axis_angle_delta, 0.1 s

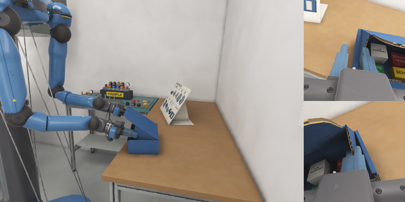R 552 -60 101, 97 -9 -21, -13 -97 -21, 2. L 520 161 128, 95 5 -32, 5 -100 -2, 25. Base. Camera 636 -928 507, 0 97 -25, 100 1 3

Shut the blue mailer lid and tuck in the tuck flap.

right position: 0.0 -0.1 -0.1; rotation: 0.66 0.64 -0.38 0.4; gripper: 0.3
left position: 0.2 2.2 0.0; rotation: 0.44 0.85 -0.29 7.0; gripper: 2.0
base: 0.0 0.0 0.0
